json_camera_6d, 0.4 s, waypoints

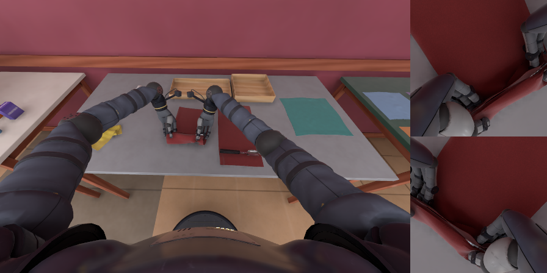R -37 5 676, -28 96 -8, -10 5 99, 3, tips 15 37 125, 22 54 127, 4 56 125, -12 58 121, -28 55 110. L -164 -5 684, 13 99 -10, -18 -8 -98, 8, tips 16 -33 124, 21 -57 125, 4 -56 124, -13 -58 122, -27 -55 109. Base. Head 0 54. Camera 584, 0 -58 -81
{"right": {"position": [-0.037, 0.005, 0.676], "rotation": [-0.957, -0.281, -0.078, -0.097, 0.055, 0.994], "gripper": 0.003, "thumb": [0.015, 0.037, 0.125], "index": [0.022, 0.054, 0.127], "middle": [0.004, 0.056, 0.125], "ring": [-0.012, 0.058, 0.121], "little": [-0.028, 0.055, 0.110]}, "left": {"position": [-0.164, -0.005, 0.684], "rotation": [0.974, -0.147, -0.169, -0.182, -0.075, -0.980], "gripper": 0.008, "thumb": [0.016, -0.033, 0.124], "index": [0.021, -0.057, 0.125], "middle": [0.004, -0.056, 0.124], "ring": [-0.013, -0.058, 0.122], "little": [-0.027, -0.055, 0.109]}, "base": [0.000, 0.000, 0.000], "head": [-0.001, 0.950]}

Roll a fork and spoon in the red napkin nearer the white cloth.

{"right": {"position": [-0.037, 0.004, 0.677], "rotation": [-0.956, -0.282, -0.079, -0.099, 0.056, 0.994], "gripper": 0.016, "thumb": [0.015, 0.032, 0.124], "index": [0.020, 0.062, 0.126], "middle": [0.004, 0.063, 0.126], "ring": [-0.012, 0.064, 0.122], "little": [-0.028, 0.064, 0.109]}, "left": {"position": [-0.164, -0.005, 0.683], "rotation": [0.975, -0.145, -0.171, -0.183, -0.076, -0.980], "gripper": 0.018, "thumb": [0.015, -0.031, 0.124], "index": [0.021, -0.063, 0.125], "middle": [0.004, -0.065, 0.126], "ring": [-0.012, -0.064, 0.121], "little": [-0.027, -0.065, 0.109]}, "base": [0.000, 0.000, 0.000], "head": [-0.001, 0.949]}
